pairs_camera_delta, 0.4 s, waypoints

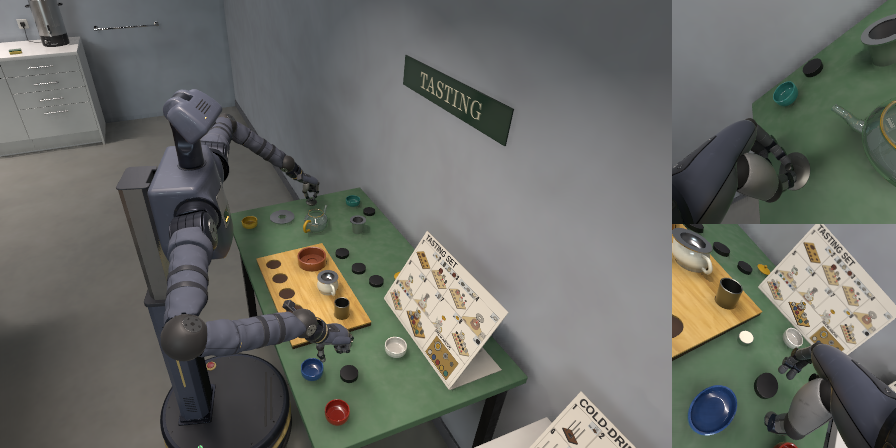R -8 369 1344, 0 83 56, 80 -33 49, 54, tips 15 12 124, 24 81 125, 6 81 126, -10 40 66, -22 39 59. L -114 -119 2167, 0 83 56, -89 26 -37, 1, tips 15 -35 124, 16 -57 125, 6 -44 65, -10 -40 58, -21 -40 52. Base. Camera 1186, 0 -83 -56

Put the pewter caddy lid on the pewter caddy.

R: position x=+0 y=+0 z=+0 grip=+1 thumb thumb_x=+0 thumb_y=+0 thumb_z=+0 index index_x=+0 index_y=+0 index_z=+0 middle middle_x=+0 middle_y=+0 middle_z=+0 ring ring_x=+0 ring_y=+0 ring_z=+0 little little_x=+1 little_y=+0 little_z=-1 | L: position x=+0 y=-6 z=-6 rotation rx=-0.1 ry=+0.0 rz=+0.1 grip=-1 thumb thumb_x=+1 thumb_y=-13 thumb_z=-4 index index_x=+2 index_y=+12 index_z=-4 middle middle_x=+0 middle_y=-1 middle_z=-2 ring ring_x=+0 ring_y=-1 ring_z=-1 little little_x=+0 little_y=-1 little_z=-1 | base forward=+0 left=+0 turn_left=+0.0
